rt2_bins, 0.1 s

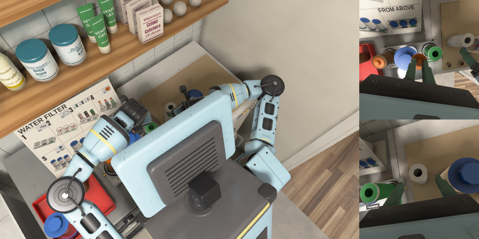R 483 -251 161, 56 0 -83, 0 -100 0, 80. L 489 -35 246, 20 -7 -98, -36 -93 0, 16. Base. Camera 85 157 1164, 31 -34 -89, -66 -75 6

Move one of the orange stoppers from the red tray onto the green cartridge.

0 128 128 128 128 128 128 69 128 111 124 127 128 124 254 128 128 128
